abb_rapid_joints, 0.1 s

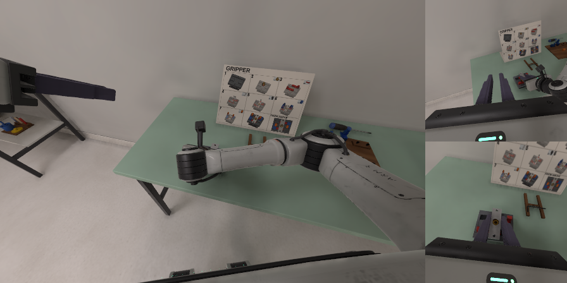R joints 66 12 -89 108 -157 111 106, 495 -50 95, 68 -25 -69, -35 -94 0, 29. L joints 77 73 -41 134 -94 72 32, 455 191 377, 69 -43 -58, -53 -85 0, 19. Torso joints 343. Base. Head -7 48. Camera 149 -9 531, 67 -8 -74, -11 -99 0
T_ROB_R: MoveAbsJ [66.5,11.8,-89.1,108.3,-157.0,111.1,106.3], vmax, fine, tool0;
T_ROB_R: g_MoveTo 29.2;
T_ROB_L: MoveAbsJ [77.1,72.6,-40.9,134.3,-94.1,71.6,31.5], vmax, fine, tool0;
T_ROB_L: g_MoveTo 18.8;
Set_torso [342.8];
Set_base [0.0,0.0,0.0];
Set_head [-6.6,47.6];

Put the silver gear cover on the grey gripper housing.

T_ROB_R: MoveAbsJ [67.9,12.0,-91.1,108.2,-155.5,109.7,108.5], vmax, fine, tool0;
T_ROB_R: g_MoveTo 0.0;
Set_head [-6.5,47.6];
